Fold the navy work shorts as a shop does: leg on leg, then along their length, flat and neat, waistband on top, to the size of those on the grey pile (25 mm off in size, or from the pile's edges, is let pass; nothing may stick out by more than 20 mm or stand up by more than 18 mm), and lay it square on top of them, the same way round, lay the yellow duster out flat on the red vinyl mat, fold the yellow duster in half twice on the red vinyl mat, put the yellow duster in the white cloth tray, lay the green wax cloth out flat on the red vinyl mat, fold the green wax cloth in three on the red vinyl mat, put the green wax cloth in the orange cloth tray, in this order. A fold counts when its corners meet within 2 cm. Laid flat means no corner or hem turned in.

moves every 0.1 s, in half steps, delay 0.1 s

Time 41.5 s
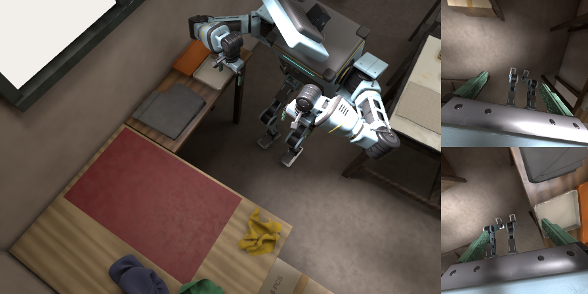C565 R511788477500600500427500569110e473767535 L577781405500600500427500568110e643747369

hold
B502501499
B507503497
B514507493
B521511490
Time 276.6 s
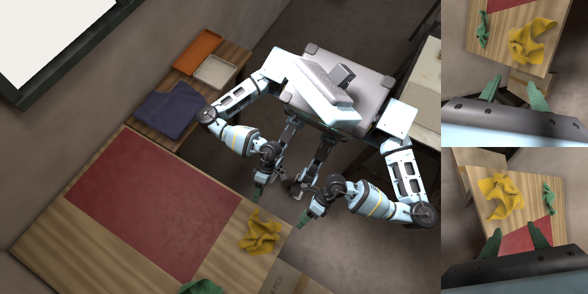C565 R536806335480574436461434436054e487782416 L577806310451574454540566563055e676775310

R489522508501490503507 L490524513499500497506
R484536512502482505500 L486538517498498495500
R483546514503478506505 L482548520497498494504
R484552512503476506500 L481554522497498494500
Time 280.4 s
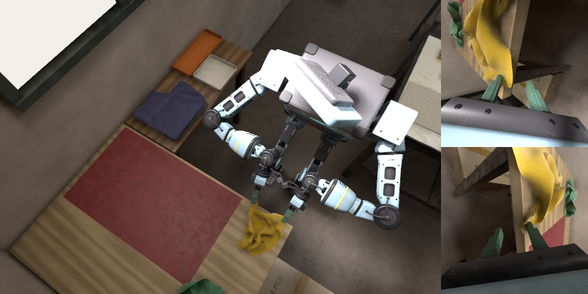C565 R537846344474566430477425438049e492809432 L571846323455566440540575553050e661799317

R499504502503502499503 L500504500501500498490
R498502499500502500500 L499502497497500501500
R499496497496500503493 L497500496494500503482
R499494497494500503500 L499500497493500505500
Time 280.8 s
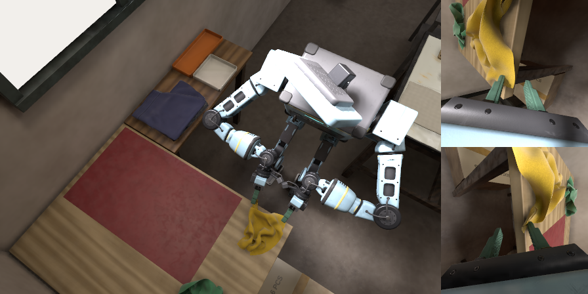C565 R537846344473566430476425439052e492809432 L570845322454564438538577551035e661799317

R499494497494500503497 L501504498493500505488
R499494497494500503500 L499500497493500505500
R499492497492500502500 L500502500494500503489
R498492499492500502500 L498496499494500503500
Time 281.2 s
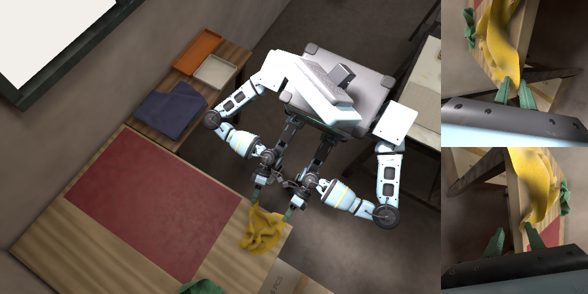C565 R537844344472561426478421443044e492810432 L569843321450556434534583545014e661801317

R500490500491500504495 L502500501495500504495
R500490500488500505500e498498503 L501494498495500504495
R501492503489500503500 L502496501496500503500
L502498501497500501500
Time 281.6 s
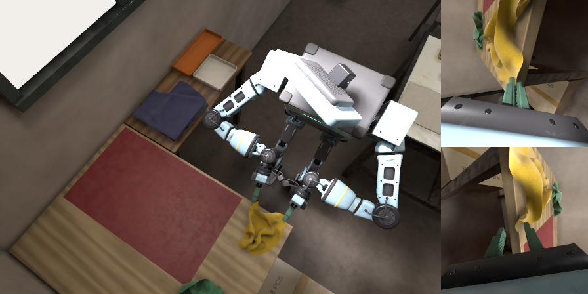C565 R537842344470554422481416449039e492810433 L569841321448551431530586541002e661801317

hold
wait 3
L500498500
hold
L501498498
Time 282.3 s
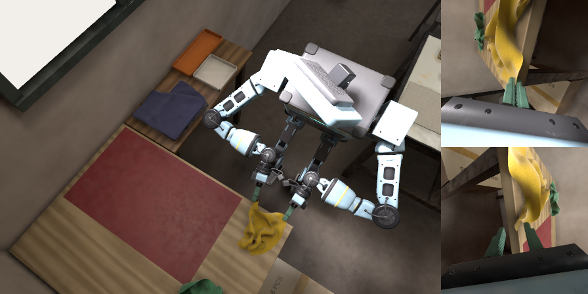C565 R537842344470553421481415450039e492810434 L569840321448550431530587540002e661801318

hold
L500500500
hold
R499500502500496500500
R496502503502488501500
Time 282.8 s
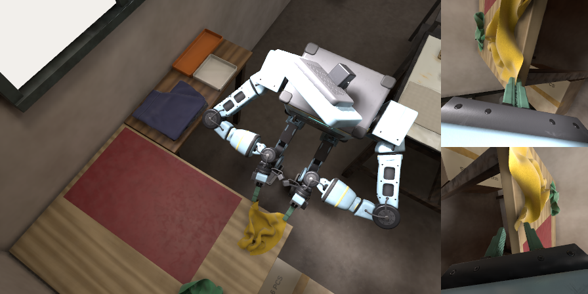C565 R537842344470553421481415450039e492810434 L569840321448550431530587540002e662801317

R494502503503482499503
R495502502503480499500
R497502501503480499497
R500502500504482500500
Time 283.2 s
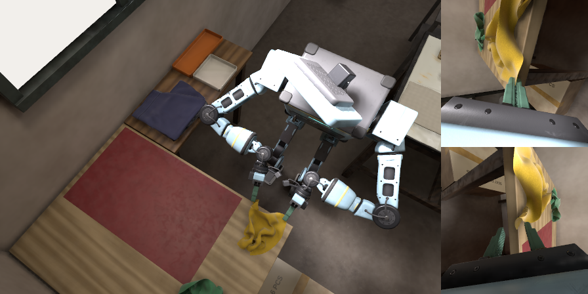C565 R536842345479555419487416447042e488807438 L569840321448550431530587540002e662801317

R500504496504482500500
R500508491504482497500
R500510491501490498490
R502508492498502499500
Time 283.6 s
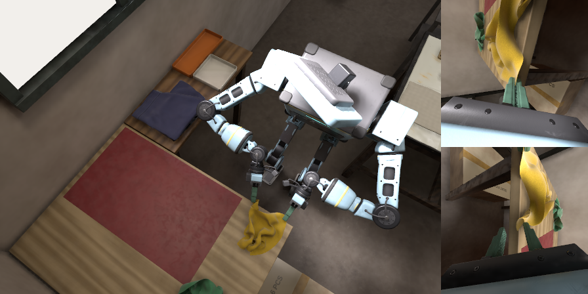C565 R536843344491557418494418443037e485802440 L569840321448550431530587540002e662801317

R503504495497512501493
R501500498496518503500
R501502503497518501491
R500498504496518500500
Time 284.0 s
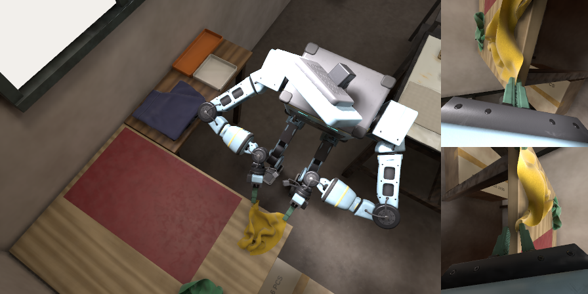C565 R536843342485555418491416446021e487805439 L569840321448550431530587540002e662801317

R501498507496518500487
R499490506495516502500
R499494506496512503500
R499492502
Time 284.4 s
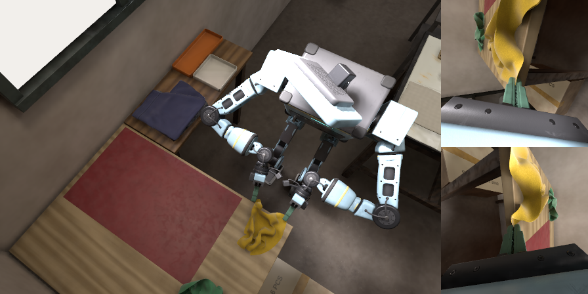C565 R536842343475551418485414451002e490810437 L569840321448550431530587540002e662801317

R500498500500502500500
hold
hold
R496482500501502498500e494488490 L498484499
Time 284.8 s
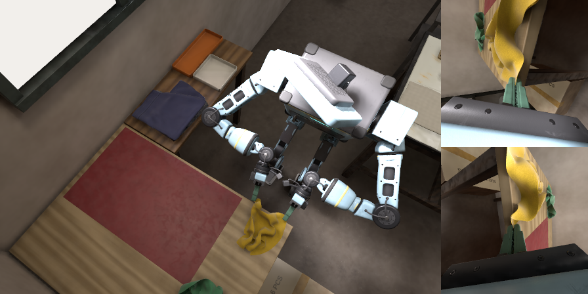C565 R536841343472550418484413453002e491810436 L569840321448550431530587540002e662801317

R491462500503504499500 L497466496503500499500e494478490
R487444499503506499500 L497444494503498499500
R483430497503508499500 L497428494504498497500
R480424498505510498500 L495424493505498496500
